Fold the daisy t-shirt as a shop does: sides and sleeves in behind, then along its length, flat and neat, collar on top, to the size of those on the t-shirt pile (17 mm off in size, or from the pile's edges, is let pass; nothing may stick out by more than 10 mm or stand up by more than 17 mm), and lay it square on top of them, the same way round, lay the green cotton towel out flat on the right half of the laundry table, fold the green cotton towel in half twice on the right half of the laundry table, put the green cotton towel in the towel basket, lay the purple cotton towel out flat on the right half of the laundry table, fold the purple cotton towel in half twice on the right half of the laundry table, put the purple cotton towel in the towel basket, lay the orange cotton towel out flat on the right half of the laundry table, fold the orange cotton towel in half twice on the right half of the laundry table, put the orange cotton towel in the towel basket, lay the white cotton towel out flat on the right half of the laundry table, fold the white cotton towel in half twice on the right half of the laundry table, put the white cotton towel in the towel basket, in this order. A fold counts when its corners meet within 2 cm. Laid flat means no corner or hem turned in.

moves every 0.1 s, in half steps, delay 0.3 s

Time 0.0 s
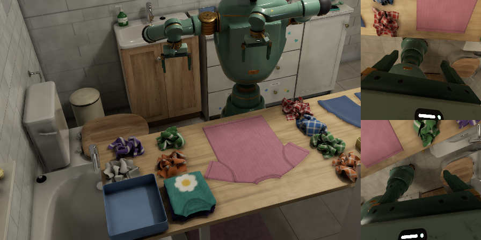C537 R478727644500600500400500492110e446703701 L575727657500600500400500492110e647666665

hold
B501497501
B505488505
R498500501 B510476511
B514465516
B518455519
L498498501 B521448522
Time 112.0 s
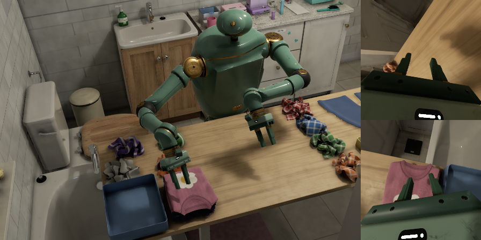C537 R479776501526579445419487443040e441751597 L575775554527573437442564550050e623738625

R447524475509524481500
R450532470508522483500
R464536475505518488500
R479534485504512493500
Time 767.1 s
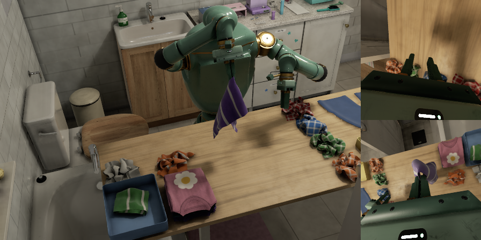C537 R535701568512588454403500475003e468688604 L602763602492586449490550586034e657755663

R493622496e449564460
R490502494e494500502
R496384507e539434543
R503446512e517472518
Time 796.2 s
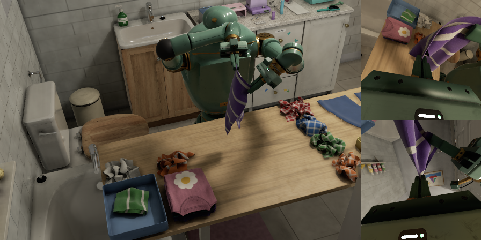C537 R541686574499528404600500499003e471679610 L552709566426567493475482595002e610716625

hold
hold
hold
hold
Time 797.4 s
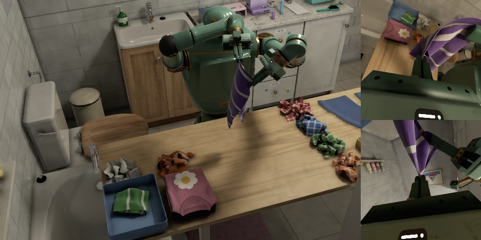C537 R544680575499527404600500499003e474677612 L555703567426567493475482595002e610710626

R473504508517502472500e466508497 L525486508471510477500
R487510504521504471500e479504500 L518492503474512474500
R491516505521506471500e484504500 L513492501476512473500
R491524505521506471500 L513492503475510472500
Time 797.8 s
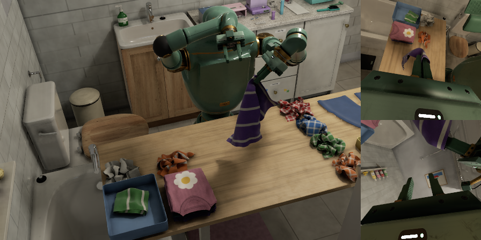C537 R538680576504534406599485499040e467678612 L559700567432572487480499598002e612708627

R489528505522506473500 L518492503474508472500
R489532505522506473500 L520492505474510472500e504502501
R489538505521506471500 L522492504475510472500
R488544503521506471500 L521494502475510472500
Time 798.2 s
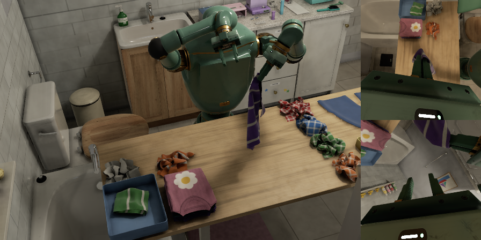C537 R535684577509546412593465492040e462680611 L562698568446581477490521597002e612705628

R490546503521506471500 L519494503475510472500
R493548506523506471500 L519492503474510472500
R494548508523506471500 L522492504474510472500
R494548508522506473500 L522492504476510473500e525498509
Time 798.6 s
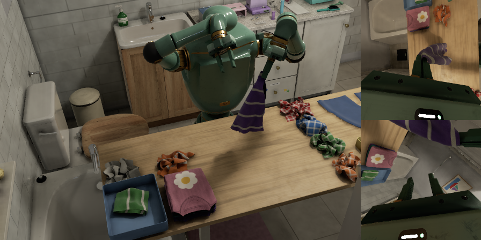C537 R533692578516556419583448481040e456684610 L567697568460585464503540591002e614705629

R493548506522506473500 L522492504476510473500
R493548506521506471500 L520490505475510472500
R493546506521506471500 L518494503475510472500
R493542506522506473500 L515494502476510473500
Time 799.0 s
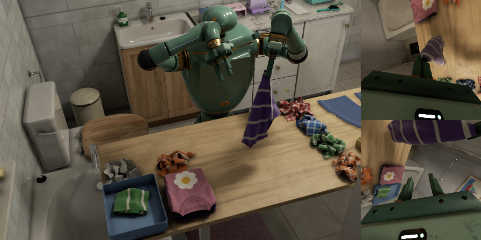C537 R531702579526564428570436468040e449691608 L571696569475583450520555581002e617706630

R498538507522508473500 L515494502480508472500
R500534508522510473500 L515494502486504471500e512494507
R500530508524512473500 L513496501490502472500e508480508
R502530506524514473500 L511496501494502471500e507478510
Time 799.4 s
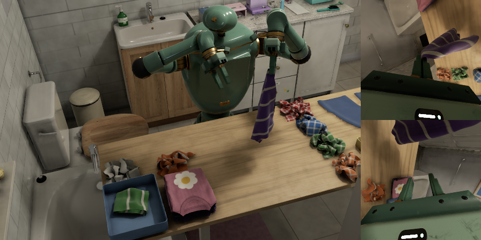C537 R530712580537568436553429454040e442700607 L575694569486576437537563568002e621708630

R506528507524514473500 L511492503496500470500e506468515
R509528510524512473500 L512494505496500470500
R509528510524514473500 L511494503494500472500e503478510
R511530509524514473500 L511496501496500472500e503476512
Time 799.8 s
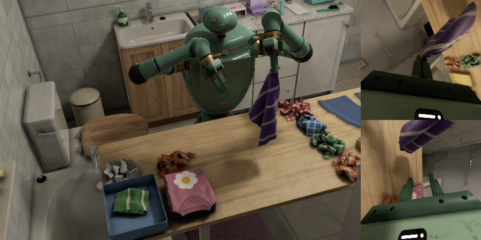C537 R530719581545569444533428439040e437707607 L578694569501572431552559562002e623705632

R513528509524514475500 L511496501496500470500
R516524512524514475500 L509496504496500470500
R518526514524514473500 L509498504494500471500e500482508
R520526513524514473500 L509498504494500472500e501478510
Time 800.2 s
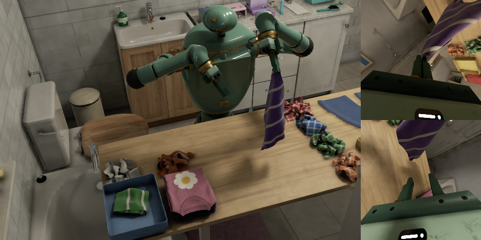C537 R532726582554568451512436424040e434713607 L581693569516568428564548560002e623700634

R522526512524514473500 L509496504496500470500e500484508
R522526512524512473500 L509494504496500470500e496478509
R524528512524512473500 L507496504496500470500e499476513
R527526513524514473500 L507498504496500472500
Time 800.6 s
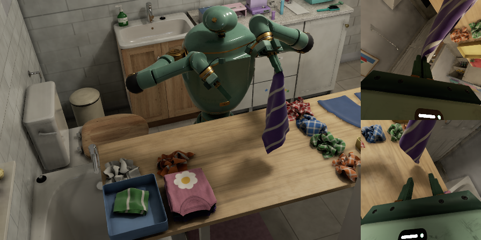C537 R536732585563565456492450414040e433718607 L583693569530560426573536558002e623696636

R529526515524514473500 L507498502494500472500
R530526517524514473500 L507498502496500470500e497490505
R527524515524514473500 L507498502496500470500e498484509
R525522516522514475500 L507496502494500472500
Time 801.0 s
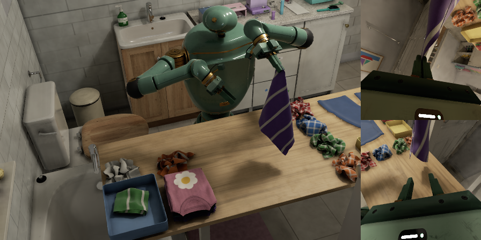C537 R541738587571558460474469408040e433725606 L585692570542549424579521557002e623692638

R522516512519510480500 L505496503496500478500
R517510508513506486500 L503498503498500484500
R508504506506504492500 L501500502
R501500504
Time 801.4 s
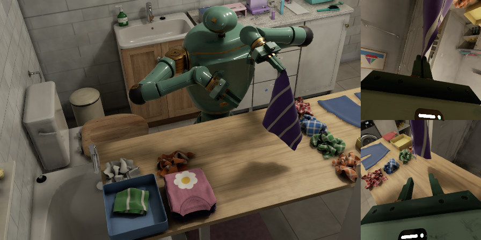C537 R547743590578550462460492409040e435733605 L586692570551536422582506557002e623690639

hold
hold
hold
hold
